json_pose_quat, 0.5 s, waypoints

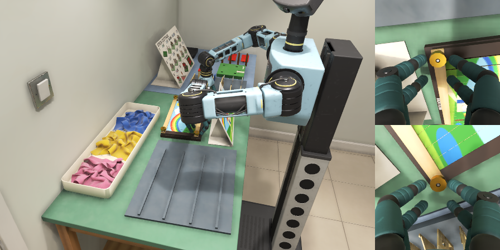R 404 -338 51, -4 -7 -100, 90 -43 0, 31, tips 19 -24 131, 19 23 131, -19 23 131, -19 -24 131. L 381 -25 50, 0 -9 -100, 100 -4 0, 31, tips 18 24 131, 19 -23 131, -19 -23 131, -19 23 131. Base. Camera 181 1044 798, 19 -81 -56, -97 -24 2
{"right": {"position": [0.404, -0.338, 0.051], "rotation": [0.021, 0.845, 0.533, -0.036], "gripper": 0.031, "thumb": [0.019, -0.024, 0.131], "index": [0.019, 0.023, 0.131], "middle": [-0.019, 0.023, 0.131], "ring": [-0.019, -0.024, 0.131]}, "left": {"position": [0.381, -0.025, 0.050], "rotation": [0.030, 0.721, 0.691, -0.031], "gripper": 0.031, "thumb": [0.018, 0.024, 0.131], "index": [0.019, -0.023, 0.131], "middle": [-0.019, -0.023, 0.131], "ring": [-0.019, 0.023, 0.131]}, "base": [0.000, 0.000, 0.000]}

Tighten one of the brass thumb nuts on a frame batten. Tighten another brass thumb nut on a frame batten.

{"right": {"position": [0.410, -0.339, 0.051], "rotation": [0.028, 0.721, 0.691, -0.030], "index": [0.019, 0.024, 0.131], "ring": [-0.019, -0.023, 0.131]}, "left": {"rotation": [0.030, 0.722, 0.691, -0.030], "gripper": 0.030, "thumb": [0.018, 0.023, 0.131]}}
